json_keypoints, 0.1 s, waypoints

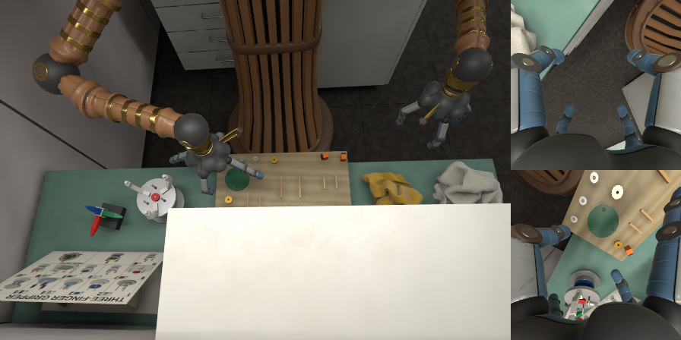R 506 -180 142, 0 0 -100, 98 -20 0, 115, tips 0 -73 179, 142 0 161, 0 62 179, -146 0 157. L 341 500 109, 0 0 -100, -1 -100 0, 150, tips 0 85 179, 85 0 179, 0 -84 179, -84 0 179. Base. Camera 861 50 1125, -33 -10 -94, -1 99 -10
{"right": {"points": [506.4, -180.3, 261.9, 439.8, -166.5, 142.1, 572.4, -193.8, 141.7], "thumb": [0.0, -73.3, 178.9], "index": [142.1, -0.1, 161.1], "middle": [0.2, 61.7, 178.9], "ring": [-146.1, 0.0, 157.4]}, "left": {"points": [340.5, 499.9, 228.8, 339.9, 415.0, 108.8, 341.1, 584.7, 108.7], "thumb": [0.0, 84.9, 179.1], "index": [84.6, 0.4, 179.2], "middle": [0.1, -84.4, 179.4], "ring": [-84.4, 0.0, 179.2]}, "base": [0.0, 0.0, 0.000]}

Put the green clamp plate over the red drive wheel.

{"right": {"points": [501.5, -153.2, 220.9, 439.8, -152.2, 100.9, 563.2, -154.1, 100.9], "thumb": [0.0, -62.2, 178.9], "index": [146.1, -0.1, 157.3], "middle": [0.2, 59.2, 178.8], "ring": [-145.3, 0.0, 157.9]}, "left": {"points": [340.6, 499.7, 228.5, 340.0, 415.0, 108.5, 341.2, 584.4, 108.5], "thumb": [0.0, 85.1, 179.1], "index": [84.5, 0.3, 179.2], "middle": [0.1, -84.7, 179.4], "ring": [-84.7, 0.0, 179.2]}, "base": [0.0, 0.1, 0.001]}
